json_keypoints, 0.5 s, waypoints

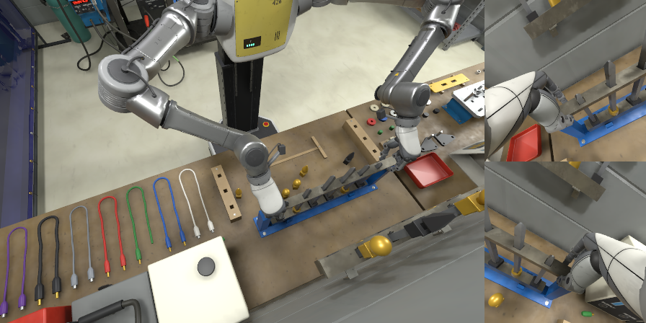R 709 -214 999, 0 12 -99, 100 -2 0, 12, tips 16 32 134, 17 71 136, 7 48 68, -11 46 60. L 711 213 997, -1 -12 -99, -100 0 1, 12, tips 15 -31 134, 17 -71 135, 7 -48 68, -12 -47 60. Base. Camera 879 -390 1727, -44 18 -88, 38 92 0
{"right": {"points": [708.6, -228.5, 1117.8, 692.7, -213.5, 998.7, 724.5, -214.0, 998.6], "thumb": [15.5, 31.9, 133.8], "index": [17.3, 71.3, 135.8], "middle": [7.1, 48.5, 68.1], "ring": [-10.8, 46.2, 59.8]}, "left": {"points": [712.1, 227.7, 1116.5, 695.4, 213.1, 997.5, 727.6, 213.0, 997.3], "thumb": [15.4, -31.2, 133.7], "index": [17.3, -70.8, 135.0], "middle": [7.2, -48.4, 67.6], "ring": [-11.6, -46.9, 60.1]}, "base": [0.0, 0.0, 0.000]}

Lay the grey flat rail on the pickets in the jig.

{"right": {"points": [706.7, -229.0, 1097.0, 696.7, -214.1, 977.9, 716.7, -214.4, 977.9], "thumb": [20.5, 63.9, 120.9], "index": [22.1, 37.1, 121.5], "middle": [7.1, 48.5, 68.0], "ring": [-10.8, 45.7, 60.6]}, "left": {"points": [711.3, 229.0, 1095.9, 701.1, 214.4, 976.8, 721.1, 214.3, 976.8], "thumb": [19.4, -62.2, 121.7], "index": [21.8, -39.9, 121.9], "middle": [7.2, -48.5, 67.5], "ring": [-11.6, -47.0, 60.2]}, "base": [0.0, -0.1, 0.000]}
